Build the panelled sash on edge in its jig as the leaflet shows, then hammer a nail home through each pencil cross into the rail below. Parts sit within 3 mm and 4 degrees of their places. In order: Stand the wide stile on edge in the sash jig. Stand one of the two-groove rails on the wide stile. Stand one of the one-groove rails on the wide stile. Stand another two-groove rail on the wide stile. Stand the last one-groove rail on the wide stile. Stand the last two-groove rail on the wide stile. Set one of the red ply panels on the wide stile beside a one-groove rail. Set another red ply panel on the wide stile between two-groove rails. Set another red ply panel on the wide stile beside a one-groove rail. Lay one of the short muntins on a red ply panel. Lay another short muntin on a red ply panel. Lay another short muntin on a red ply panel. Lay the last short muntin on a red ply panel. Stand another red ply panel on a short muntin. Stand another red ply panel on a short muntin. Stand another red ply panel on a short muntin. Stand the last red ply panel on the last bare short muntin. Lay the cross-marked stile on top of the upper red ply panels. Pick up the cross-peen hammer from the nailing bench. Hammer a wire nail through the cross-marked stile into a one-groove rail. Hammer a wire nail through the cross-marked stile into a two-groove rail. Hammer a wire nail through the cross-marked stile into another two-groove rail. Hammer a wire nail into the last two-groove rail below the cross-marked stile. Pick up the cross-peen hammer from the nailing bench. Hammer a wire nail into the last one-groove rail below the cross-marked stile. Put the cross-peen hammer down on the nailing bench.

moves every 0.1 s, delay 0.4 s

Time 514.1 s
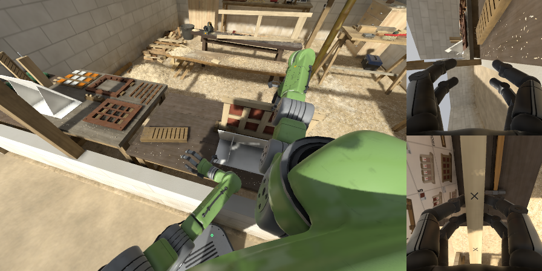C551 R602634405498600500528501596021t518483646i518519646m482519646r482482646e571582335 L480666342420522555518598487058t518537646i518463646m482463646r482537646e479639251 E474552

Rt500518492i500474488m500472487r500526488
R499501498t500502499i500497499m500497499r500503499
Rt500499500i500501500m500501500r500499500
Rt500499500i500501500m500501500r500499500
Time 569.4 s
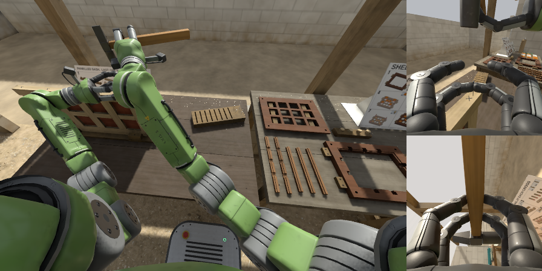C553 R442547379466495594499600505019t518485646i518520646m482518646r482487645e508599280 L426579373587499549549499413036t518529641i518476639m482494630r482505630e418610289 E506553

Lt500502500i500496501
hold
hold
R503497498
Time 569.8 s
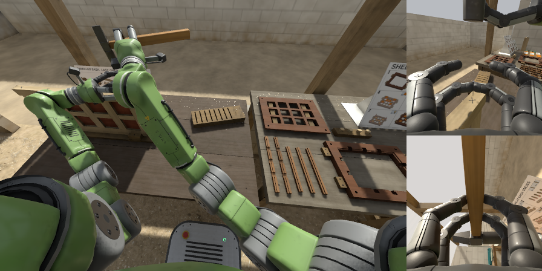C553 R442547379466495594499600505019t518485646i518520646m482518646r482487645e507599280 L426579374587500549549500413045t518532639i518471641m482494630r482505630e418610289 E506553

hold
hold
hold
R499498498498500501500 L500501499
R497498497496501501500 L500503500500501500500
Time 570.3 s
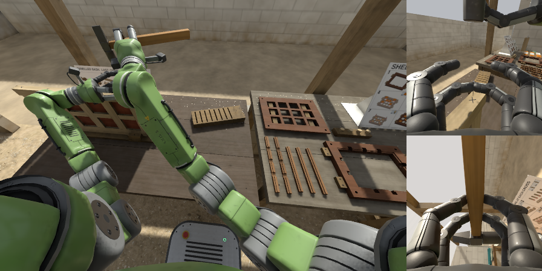C553 R442547379466495594499600505019t518485646i518520646m482518646r482487645e507599280 L426579374587500550550500413048t518533640i518469641m482494630r482505630e418610289 E506553

R498497497 L500504499
L501503499
L501504498
R502498498500500501500 L502505498
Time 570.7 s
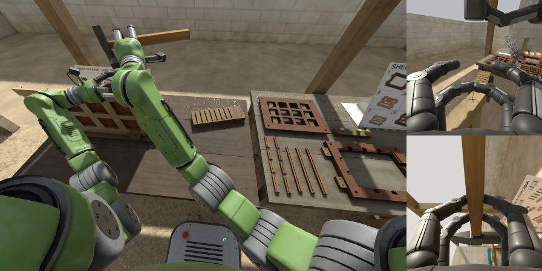C553 R442547379467497594499600502019t518485646i518520646m482518646r482487645e506598280 L426580374587500549549500413048t518533640i518469641m482494630r482505630e418610289 E506553

L502507498
L501507499
hold
R501498499 L501502499
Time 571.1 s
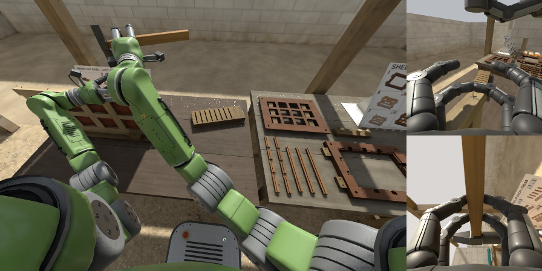C553 R441547378467498594498600502019t518485646i518520646m482518646r482487645e506598280 L426582374587500549549500413048t518533640i518469641m482493630r482505630e418611289 E506553

hold
hold
L501497499
L501495499
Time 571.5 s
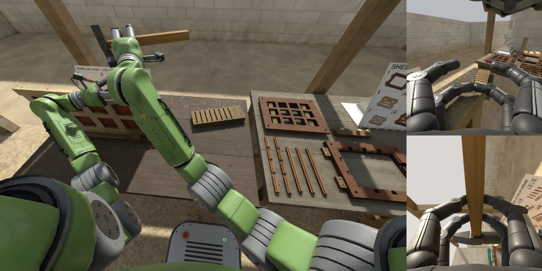C553 R441547378467498594498600501019t518485646i518520646m482518646r482487645e506598280 L426584374587500549549500413048t518533640i518469641m482494630r482506630e419612289 E506553

L500495499497500499500
L500497499494500497500
L500500499495500498500
L501501499
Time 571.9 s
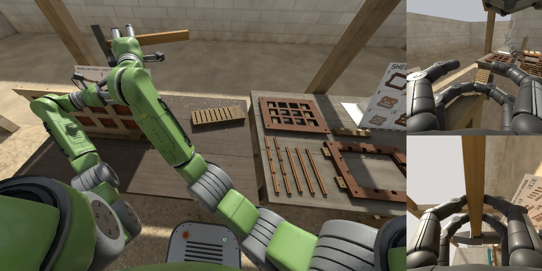C553 R441547379467498594498600501019t518485646i518520646m482518646r482487645e506598280 L426584374587500549549500413048t518533640i518469641m482494630r482505630e419612289 E506553

L501501499
L501501498
hold
hold
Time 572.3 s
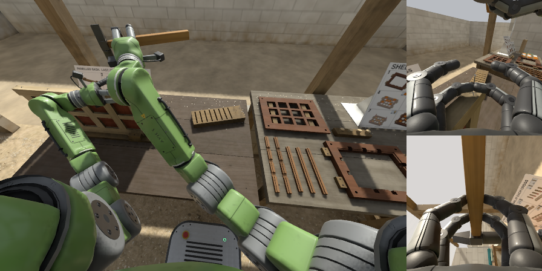C553 R441547378467498594498600502019t518485646i518520646m482518646r482487645e506598280 L425584374587501549549493413048t518533640i518469641m482494630r482505630e418611289 E506553

hold
R500568499 Lt500502499i500496500
R499618499
R499560499
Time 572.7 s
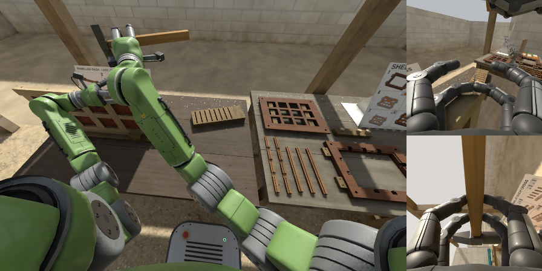C553 R441547378467498594498600502019t518485646i518520646m482518646r482487645e506598280 L425584374587501549549493413048t518533640i518469641m482493630r482505630e418611289 E506553

R502438498 Li500497501
R501410497 L501498499t500499500m500501500
R501437496
R501473498
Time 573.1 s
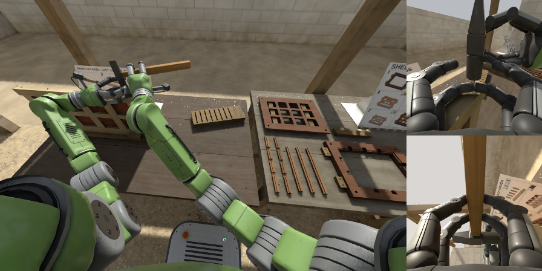C553 R441573379467498594498600501019t519485646i518520646m482518646r482486645e512613275 L425585374587501549549493413053t518535639i518466641m482493630r482505630e418611289 E506553

R503487499
hold
R502498498
hold
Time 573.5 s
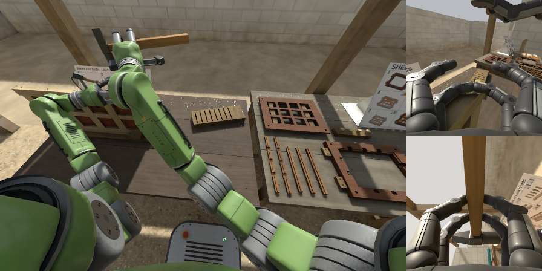C553 R441546378467498594498600502019t518485646i518520646m482518646r482486645e506597280 L425585374587501549549493413054t518534639i518464642m482494630r482506630e419611289 E506553

hold
hold
hold
hold
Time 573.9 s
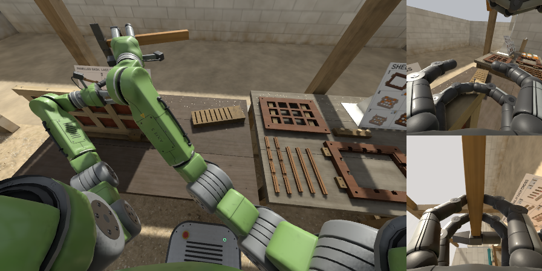C553 R441546378467498594498600501019t518485646i518520646m482518646r482486645e506597280 L425585374587501549549493413054t518534639i518464642m482494630r482506630e419611289 E506553

R501498498 Lr500499500
Lm500501500r500499500
Lt500501502i500499502m500499500r500501500
Lt500503503i500498503m500498500r500502500
R502498498 Li500497504m500497500r500503500
Lt500503503i500497503m500496500r500504500
Lt500506507i500491502m500487500r500513500
Lt500512505i500485500m500477500r500523500
Lt500515503i500481500m500469516r500532515
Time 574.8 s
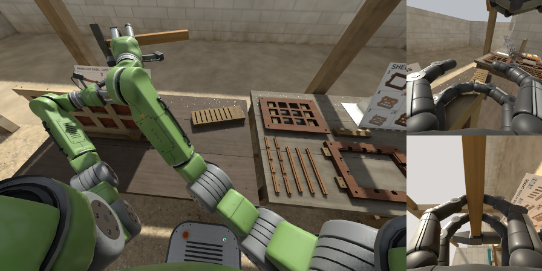C553 R441546378467498594498600502019t518485646i518520646m482518646r482486645e506597280 L425584374587501549549493413058t518536641i518462645m482492631r482507630e419611289 E506553

Lt500516500i500480500m500467516r500533516
Lt500513499i500485500m500478511r500522511
Lt500505499i500492499m500487503r500514503
Li500499499
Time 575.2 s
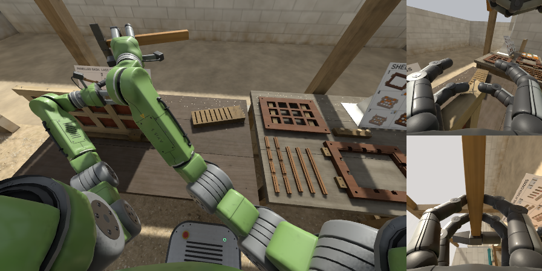C553 R441546378467498594498600501019t518485646i518520646m482518646r482486645e506597280 L425585374587501549549493413080t518546648i518450647m482476632r482523631e418611289 E506553

Lt500498499i500502499
Lt500497500i500504500
Lt500496500i500504500
Li500504500
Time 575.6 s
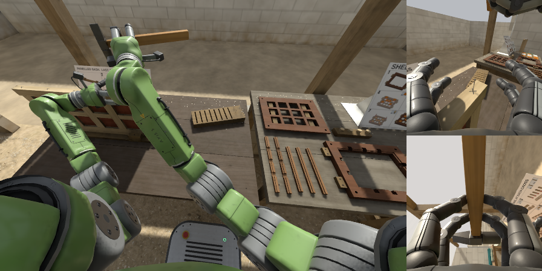C553 R441546378467498594498600502019t518485646i518520646m482518646r482486645e506597280 L425585374587501549549493413111t518560647i518433647m482447647r482552646e418611289 E506553

Li500505500
Li500505500
Li500505500
Li500504500
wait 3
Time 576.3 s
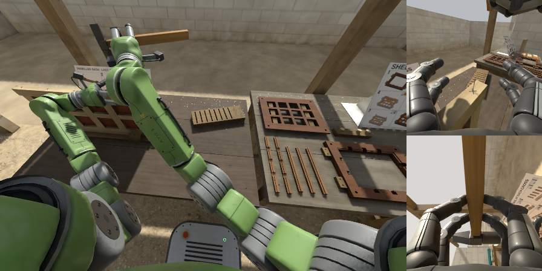C553 R441546378467498594498600501019t518485646i518520646m482518646r482486645e506597280 L425585374587501549549493413095t518555647i518444646m482446647r482555646e419611289 E506553

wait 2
R513500503500504500500 L489494491
R526502509499509499500 L477487484500499500500
R539502514498514499500 L467477479500495500500
R547501516498516499500 L463469478500492500500
R553501517499518499500 L457468475500490500500
R555500515499519499500 L454474473500488500500
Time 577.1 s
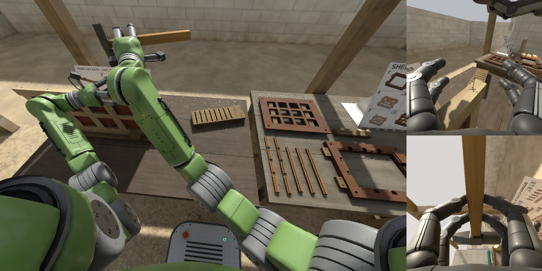C553 R446547380472499596500600501019t518485646i518520646m482518646r482486645e507598280 L421582371587501549549493413094t518555647i518444646m482446647r482555646e416610288 E506553

R557499513500520499500 L450487471500487500500
R557498510500520500500 L449501471501487500500
R557498507500520501500 L453517473501487500500
R558496504500521501500 L459526476500489500500
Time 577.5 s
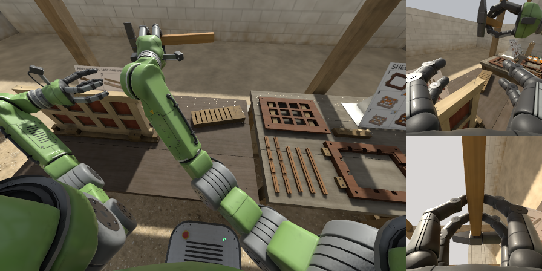C553 R466549388496501600502600499019t518485646i518520646m482518646r482486645e510598283 L403571362579501561561493421094t518555647i518444646m482446647r482555646e408605282 E506553

R558496501501521501500 L470526482500492500500
R558495499502521501500 L479520487500494500500
R555495496502520502500 L490511493
R551495494502519502500
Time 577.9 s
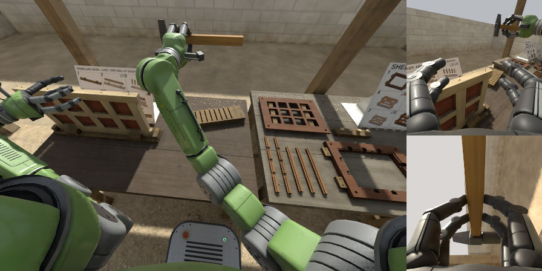C553 R490548392523501597502600498019t518485646i518520646m482518646r482486645e513598286 L383576352567501574574493433094t518555647i518444646m482446647r482555646e404607274 E506553

R541495493502516502500
R530496494502512501500
R516496495
hold
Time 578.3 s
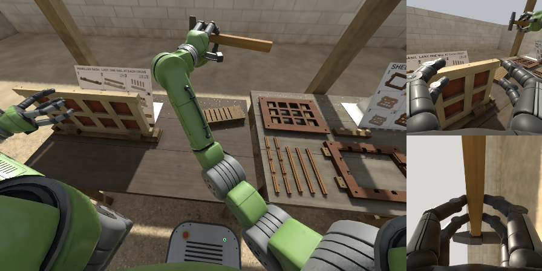C553 R513547391549500587501600500019t518485646i518520646m482518646r482486645e516598289 L377582349563500577577493437094t518555647i518444646m482446647r482555646e403609271 E506553

R502498498
hold
hold
hold
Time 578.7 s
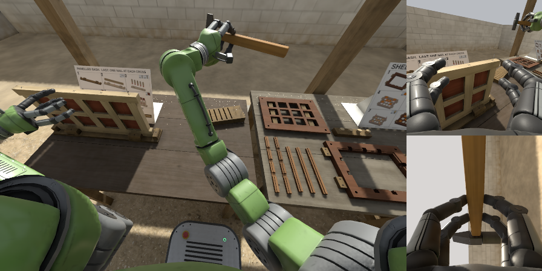C553 R521546389558499582500600501019t518485646i518520646m482518646r482486645e518598290 L377582349563501577577493437094t518555647i518444646m482446647r482555646e403609271 E506553

R501499498501500501500
R501499499
hold
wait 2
B499502500
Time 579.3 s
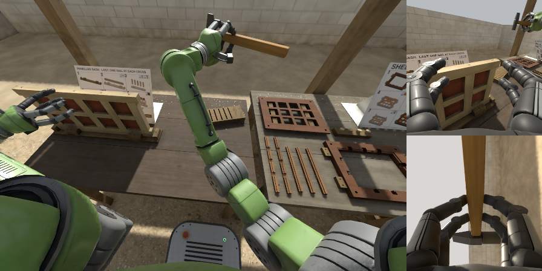C553 R521547390558499582500600502019t518485646i518520646m482518646r482486645e518598290 L377582349563501577577493437094t518555647i518444646m482446647r482555646e403609271 E506553

B497508500
B493516500
R498497497 B489525499
B485534499
B482542499
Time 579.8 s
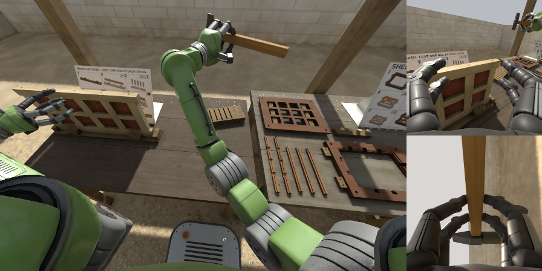C553 R520547390558499582500600502019t518485646i518520646m482518646r482486645e517598290 L376582349563501577577493437094t518555647i518444646m482446647r482555646e402609271 E506553

B479548500
B478552499
B476556499
B475558499
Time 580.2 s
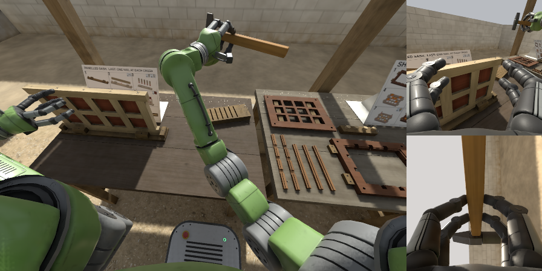C553 R520546389558499582500600502019t518485646i518520646m482518646r482486645e516598290 L376582349563501577577493437094t518555647i518444646m482446647r482555646e402609271 E506553

B474560499
B474559499
B475557499
B477554499
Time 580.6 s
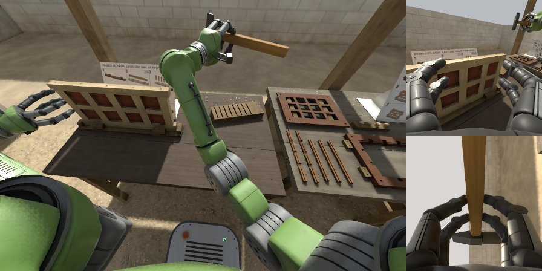C553 R520547390558499582500600502019t518485646i518520646m482518646r482486645e517598290 L377582349563501577577493437094t518555647i518444646m482446647r482555646e403609271 E506553

B479550499
B481545500
B483537500
Rm499456470r499539475 B487530499
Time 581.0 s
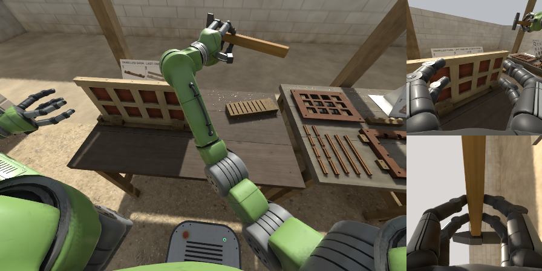C553 R521546390558498582500600502019t518485646i518520646m482518646r482486645e518598290 L377582349563500577577493437094t518555647i518444646m482446647r482555646e404609271 E506553

B491521499
B495513500
hold
hold
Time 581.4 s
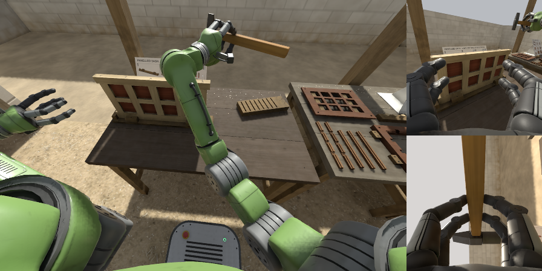C553 R521546390558499582500600502019t518485646i518520646m482518646r482486645e521598291 L377582349563501577577493437094t518555647i518444646m482446647r482555646e406609272 E506553

hold
hold
R498498497501500500500
hold
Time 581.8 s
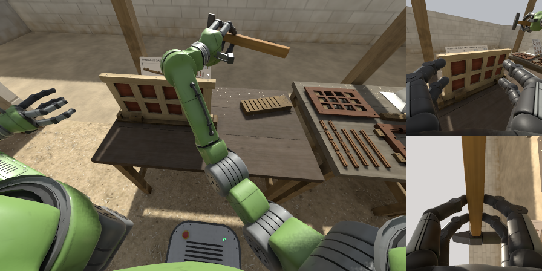C553 R521547390558499582500600502019t518485646i518520646m482518646r482486645e518598290 L377582349563501577577493437094t518555647i518444646m482446647r482555646e404609271 E506553

hold
hold
hold
hold
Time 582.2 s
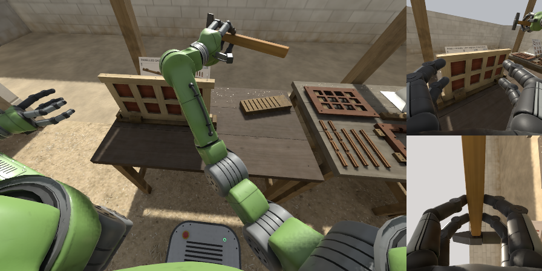C553 R520547390558498582500600502019t518485646i518520646m482518646r482486645e518598290 L377582349563501577577493437094t518555647i518444646m482446647r482555646e403609271 E506553

R492504489500500500500
R486520483
R495576497
R510615513
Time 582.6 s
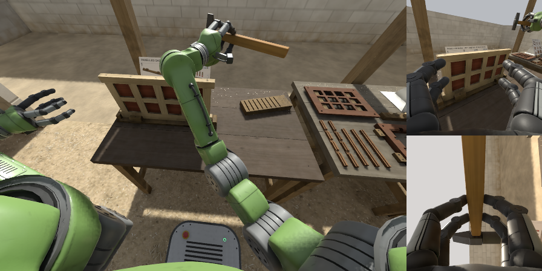C553 R521547390558498582500600502019t518485646i518520646m482518646r482486645e517598290 L377582349563501577577493437094t518555647i518444646m482446647r482555646e403609271 E506553

R508546507
R495436488
R488400480i499456472m499457472r499541474
R490428483499500500500
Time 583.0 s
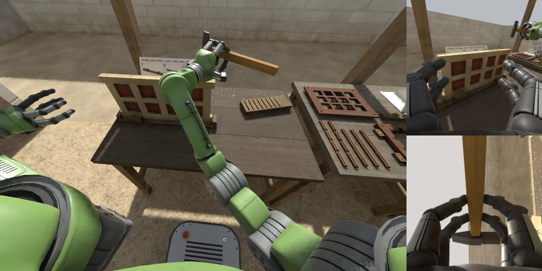C553 R519574389557498582501600501019t518485646i518520646m482518646r482486645e522613283 L377582349563500577577493437094t518555647i518444646m482446647r482555646e403609272 E506553

R497477493
R504523502
R513590516
R517621521
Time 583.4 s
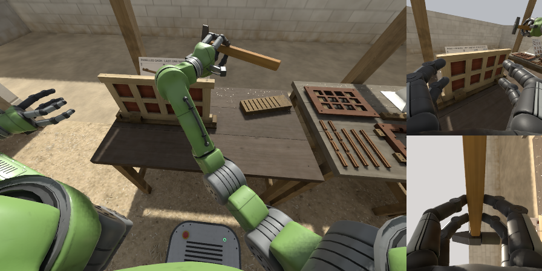C553 R516548384558498582501600501019t519485646i518520646m482518645r482486646e516600287 L377582349563500577577493437094t518555647i518444646m482446647r482555646e403609271 E506553

R507545506
R493434486
R486400479i499456472m499460474r499544470
R490425483
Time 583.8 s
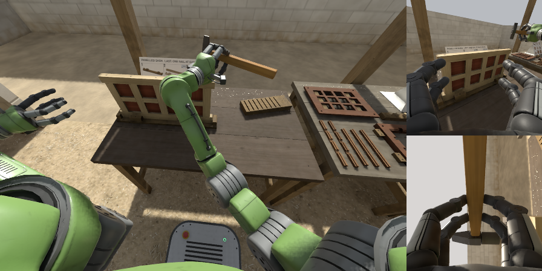C553 R519577389558499582501600500019t519485646i518520646m482518645r482486646e522614283 L377582349563501577577493437094t518555647i518444646m482446647r482555646e403609271 E506553

R498475494
R506519503
R513586516
R517619521
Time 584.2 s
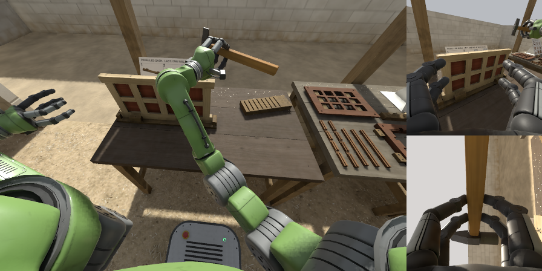C553 R516551384558499582501600501019t519485646i518520646m482517645r482485646e516601287 L377582349563500577577493437094t518555647i518444646m482446647r482555646e403609271 E506553

R507545506
R493433486m499458473r499542472
R485398479m499461475r499545470e476448515 Le499501500
R490421482t500531483m499459473r499543471
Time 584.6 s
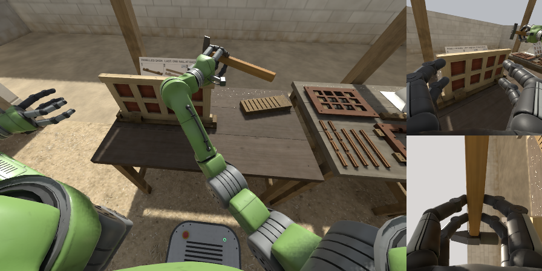C553 R519578390558499582501600500019t519485646i518520646m482517645r482485646e522615282 L377582349563501577577493437094t518555647i518444646m482446647r482555646e403609271 E506553

R498474493
R506522503
R513589517
R517620521
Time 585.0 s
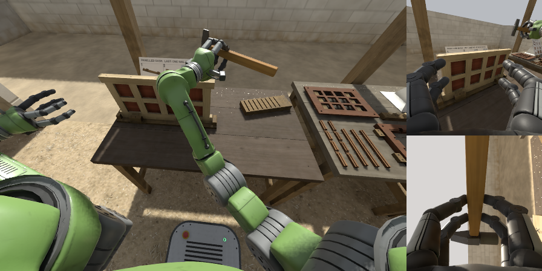C553 R516552384558499582501600501019t519485646i518520646m482516645r482485646e516602286 L377583349563500577577493437094t518555647i518444646m482446647r482555646e403611271 E506553

R507544506
R492433486
R485396478t499532482m500462477r500546468
R489415481m500460475r500544470
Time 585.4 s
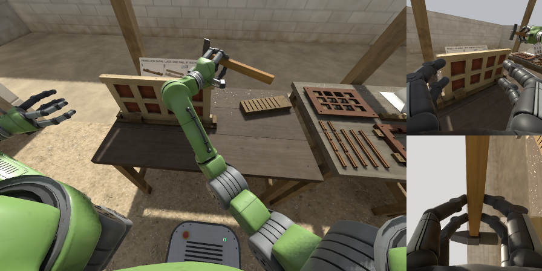C553 R519580390558499582501600501019t519485646i518520646m482516645r482485646e522616282 L377583349563501577577493437094t518555647i518444646m482446647r482555646e403611271 E506553

R496456490
hold
R503498500
hold
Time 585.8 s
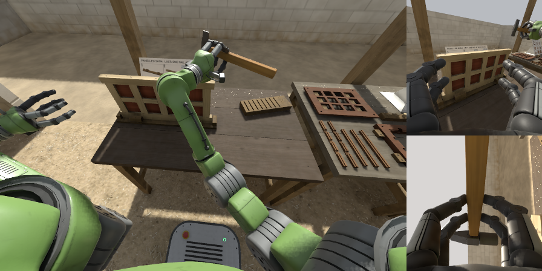C553 R516552384558499582501600501019t519484646i518519646m482516645r482484646e516603286 L377583349563500577577493437094t518555647i518444646m482446647r482555646e403611271 E506553

R501500498
R502512497501501497500
R505535500501501494500
R512590513501501495500
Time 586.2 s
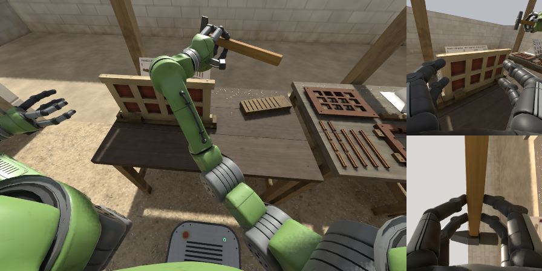C553 R515548384558499582501600501019t519484646i518519646m482516645r482484646e515600287 L377583349563501577577493437094t518555647i518444646m482446647r482555646e403611271 E506553

R517620521
R508544507i500456473m500460476r500544469
R493433486
R486396478m500463478r500547467
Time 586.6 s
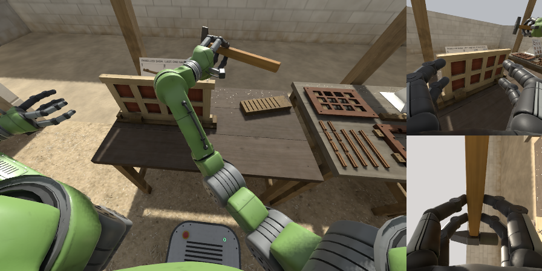C553 R517565386558495581507600502019t519484646i518519646m482516645r482484646e520611284 L377583349563501577577493437094t518555647i518444646m482446647r482555646e403611272 E506553

R489418482m500460476r500544469
R497472493
R506522504
R514591517
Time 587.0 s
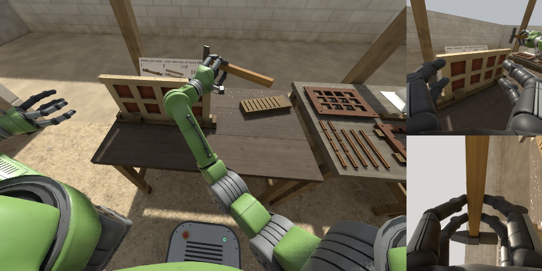C553 R516559384559494581507600502019t519485646i518520646m482516645r482484646e517608284 L377583349563501577577493437094t518555647i518444646m482446647r482555646e403611271 E506553

R518621522
R507545506
R492432486
R485395478499500500500t498531482m500463477r500547466
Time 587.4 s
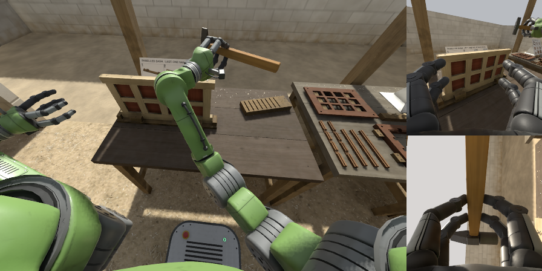C553 R517565386559495581507600502019t519485646i518520646m482516645r482484646e519611284 L377583349563501577577493437094t518555647i518444646m482446647r482555646e403611271 E506553

R489415481t499531482m500460475r500544468
R498471492
R506524504
R514593518e524543485
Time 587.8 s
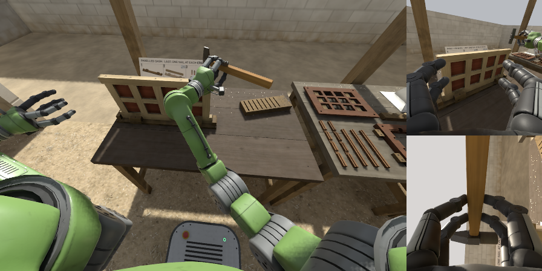C553 R516559384559494581507600502019t519485646i518520646m482516646r482484646e517608284 L377583349563501577577493437094t518555647i518444646m482446647r482555646e403611271 E506553

R517622523e529551480
R507544506
R492433485
R485394478i500455472m500463477r500547467
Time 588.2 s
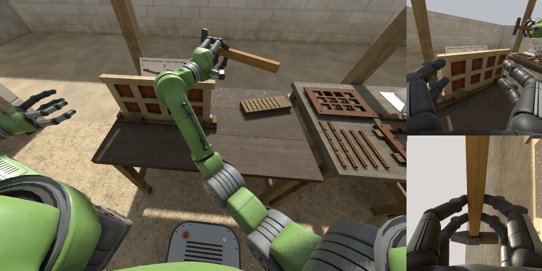C553 R517566386559495581507600501019t518485646i518520646m482516646r482485646e520611283 L377583349563501577577493437094t518555647i518444646m482446647r482555646e403611271 E506553

R489410481m500459475r500543470
R495452489
R501480495
hold
